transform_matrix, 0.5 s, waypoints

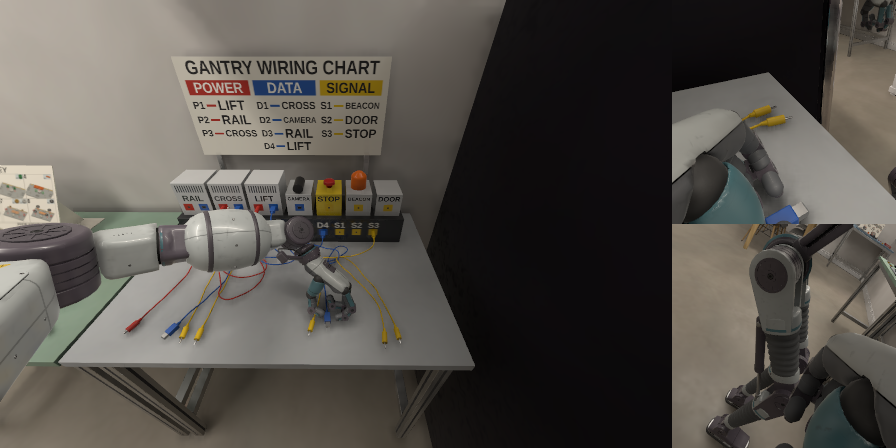R -24 -471 12, -4 0 -100, 2 100 0, 12, tips 24 36 133, 26 81 136, 8 54 93. L 563 18 8, -46 8 -88, 16 99 1, 13, tips 24 -35 133, 26 -82 135, 8 -54 93. Base. Head 0 37. Camera 204 0 605, 80 0 -60, 0 -100 0
right matrix: -0.999 0.018 -0.039 -0.024 0.018 1.000 0.003 -0.471 0.039 0.002 -0.999 0.012; gripper: 0.012; thumb: 0.024 0.036 0.133; index: 0.026 0.081 0.136; middle: 0.008 0.054 0.093
left matrix: -0.872 0.157 -0.464 0.563 0.136 0.988 0.079 0.018 0.471 0.006 -0.882 0.008; gripper: 0.013; thumb: 0.024 -0.035 0.133; index: 0.026 -0.082 0.135; middle: 0.008 -0.054 0.093
base: 0.000 0.000 0.000
head: 0.000 0.647

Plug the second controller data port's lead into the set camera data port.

right matrix: -0.999 0.018 -0.038 -0.024 0.018 1.000 0.003 -0.471 0.038 0.002 -0.999 0.012; gripper: 0.011; thumb: 0.024 0.035 0.133; index: 0.026 0.080 0.135; middle: 0.008 0.055 0.093
left matrix: -0.873 0.156 -0.462 0.561 0.136 0.988 0.077 0.001 0.469 0.004 -0.883 -0.002
head: -0.003 0.647
